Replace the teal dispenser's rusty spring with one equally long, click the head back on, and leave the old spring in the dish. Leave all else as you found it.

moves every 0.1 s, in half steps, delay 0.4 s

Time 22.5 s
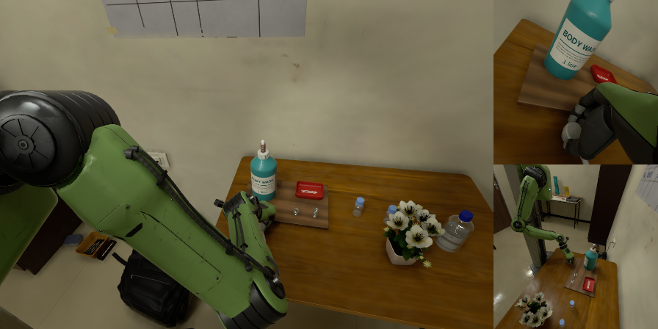C539 R502677380499600500563500578024t516526624i524565626m506565625r490543555e497605291

hold
R500500500500498500500
hold
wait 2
Rt501510498i499494499m500496499
Rt499500500i500499500m500499500
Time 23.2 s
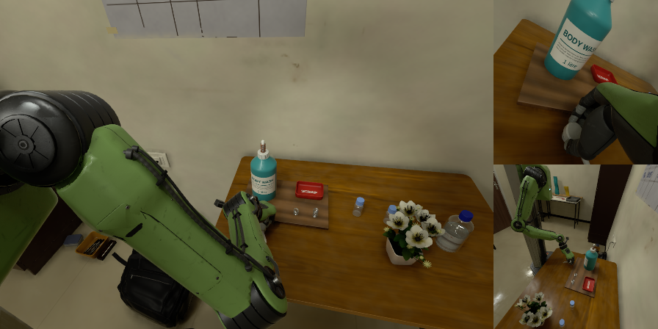C539 R502677380499600500563500578024t515526624i523565626m506565625r490543555e497605290

Rt500499500i500501500m500501500
Rt500498500i500503500m500503500
Rt500497500i500504500m500504500
Rt500493500i500509500m500509500r500499503
Rt500493500i500509500m500509500r500498506
Rr500498508
Rr500498506
Rr500499504
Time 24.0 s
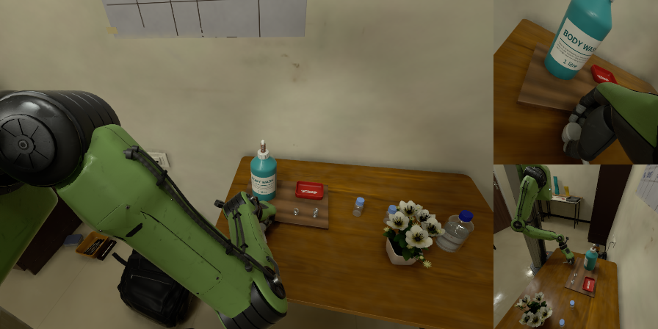C539 R502677380499600500563500578032t515522624i523570626m506569626r490543555e497605290

Rr500500503
hold
hold
hold
R501492503500502500500
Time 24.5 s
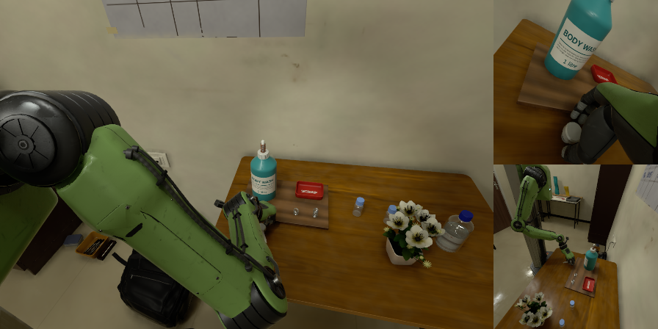C539 R502677380499600500563500578046t515516624i523578626m506577626r490540565e497605290

R501484503500506500500
R502474504500510500500
R502470504500512500500
R500466500500514500500
R495466497500516500500
R492464497497518501500
R491458504496520500500t500505500i500495500m500495500
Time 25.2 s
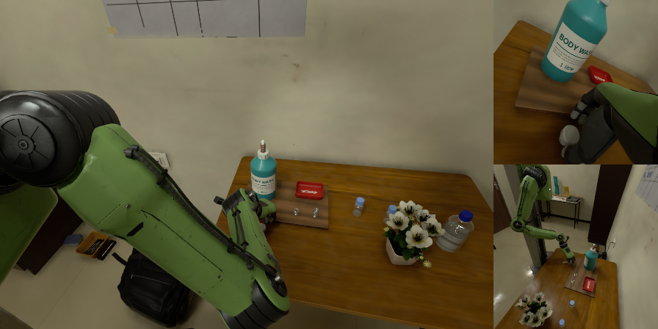C539 R502673381499600501566500575046t515516624i523578626m506577626r490540566e499604291

R488446516496524500500i500494500
R486434526497528498500t500505500i500493500m500494500
R483424530498530499500t500505500i500495500m500495500
R482420531500528500500t500504500
R488424533502524501500t501504499i500496499m500497499
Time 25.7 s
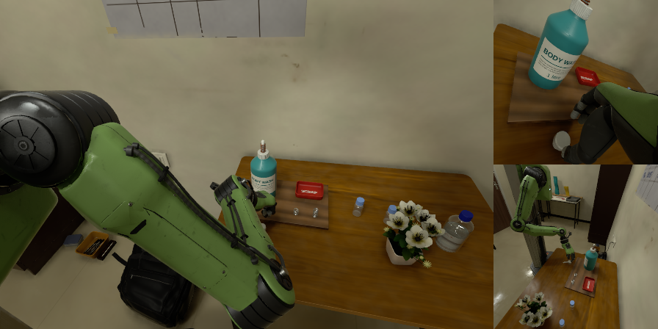C539 R501663381500600499578501563041t515518625i523575626m506575626r490540566e499604295

R497430534503520499500t501511497i500493498m500494498r500500498
R502434537504512498500t500501500i501500500m501500500r501500500
R506436542504506498500m500502501
R508438543500500496500i500504501m500503501r500500501
R508438543499496494500
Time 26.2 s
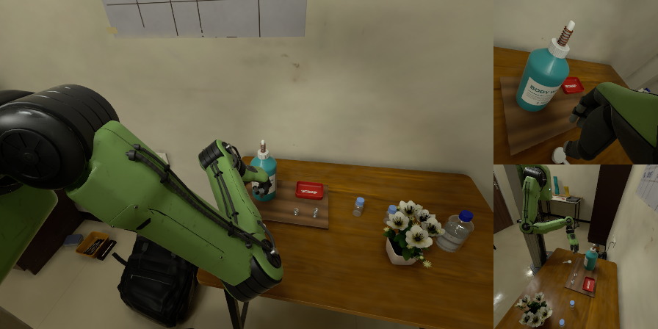C539 R497643389499600500591501542027t515525624i523567625m506568625r490540566e496607310

R509438541499492494500
R509440541499492494500
R509444541502492497500
R508448543505494496500
R511454545506496499500
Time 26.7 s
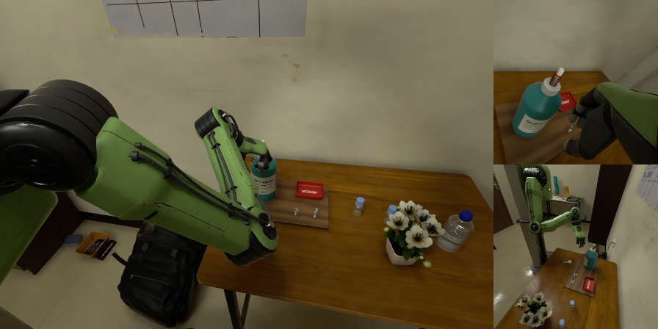C539 R499626401503600501592497540027t515526624i524568626m506568625r490540566e496605325

R515462550503500502500
R519476552500504504500
R521490549497506505500
R517502540496504507500
R513512527497504505500
